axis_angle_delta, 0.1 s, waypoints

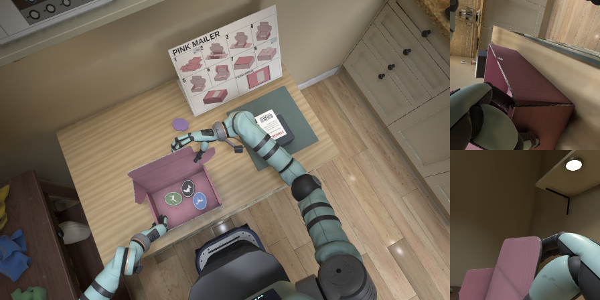R 511 -39 1106, -27 82 -51, 50 57 65, 70, tips 12 -2 105, 17 81 105, 3 81 105. L 384 155 916, 51 -2 -86, 3 100 -1, 3, tips 10 -31 104, 17 -46 104, 0 -47 104. Base. Camera 262 -54 1940, 24 -12 -96, -45 -89 0

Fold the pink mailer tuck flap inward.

right position: 0.2 0.0 -0.1; rotation: -0.24 0.96 -0.13 0.1; gripper: 6.9; thumb: 0.0 0.1 0.0; index: 0.0 0.0 0.0; middle: 0.0 0.0 0.0
left position: 0.1 0.1 -0.9; rotation: 0.27 0.94 0.19 0.7; gripper: 0.0; thumb: 0.8 -3.6 -2.2; index: -0.1 2.3 -1.3; middle: 0.4 1.4 -0.7
base: 0.0 0.0 0.0
